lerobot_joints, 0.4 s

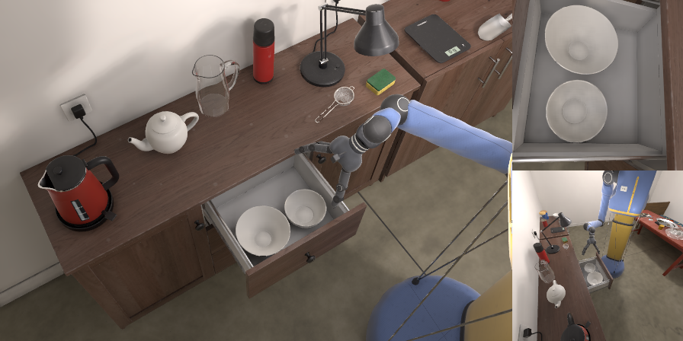R joints -9 8 7 120 -66 -65 108, 609 -197 891, 52 22 -83, 68 -69 24, 152, tips 0 -100 172, 15 99 173, -15 99 173. Torso joints 940. Camera 605 650 2310, 12 -50 -86, -97 -23 0
{"j1.pos": -9.2, "j2.pos": 7.5, "j3.pos": 7.0, "j4.pos": 119.9, "j5.pos": -65.5, "j6.pos": -64.8, "j7.pos": 108.0, "grip.pos": 100, "thumb_x.pos": 0.0, "thumb_y.pos": -100.3, "thumb_z.pos": 171.7, "index_x.pos": 15.2, "index_y.pos": 99.2, "index_z.pos": 173.4, "middle_x.pos": -15.2, "middle_y.pos": 99.2, "middle_z.pos": 173.1, "t1.pos": 939.8}

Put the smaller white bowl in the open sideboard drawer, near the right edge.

{"done": true}
